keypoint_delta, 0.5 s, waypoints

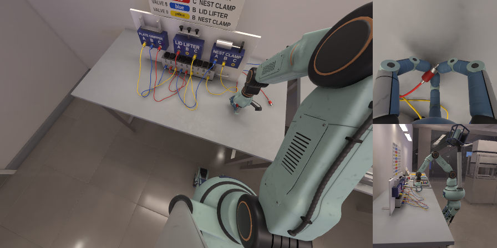R 293 647 359, 0 100 -1, -98 0 -18, 13, tips 0 -17 132, 11 7 131, -11 7 131. Base. Head 18 68. Camera 661, 0 93 37, 100 0 0

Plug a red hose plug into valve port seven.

R513488443485501502511501501t500505497i497494497m502497498 B500500500 E499500
